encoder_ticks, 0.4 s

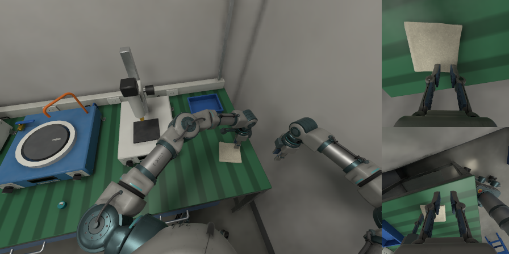R joints 101 37 -104 87 97 -81 119, 557 -207 937, 0 0 -100, -94 -33 0, 22. L joints 96 -3 -120 50 113 -70 157, 595 -22 850, -1 0 -100, 94 33 -1, 22. Torso joints 342. Base. Camera 86 27 1636, 53 24 -81, 40 -92 0
3200,2475,860,3037,3148,1127,3400,22,3136,2010,686,2614,3334,1253,3836,22,342,0,0,2048

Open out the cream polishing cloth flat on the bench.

3200,2475,860,3037,3149,1127,3399,22,3091,1962,693,2491,3335,1232,3777,22,342,0,0,2048
